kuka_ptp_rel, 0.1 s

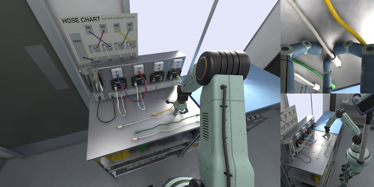R joints 23 39 104 -5 29 42, 439 -219 -1, -1 -10 -100, 50 -87 8, 27, tips 0 -21 131, 19 11 132, -19 11 132. Torso joints 291. Base. Head -15 45. Camera 49 190 696, 68 -18 -71, -26 -97 0

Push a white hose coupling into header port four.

GRIP(29.7)
SET_thumb({thumb_x 0.0, thumb_y -1.4, thumb_z 1.4})
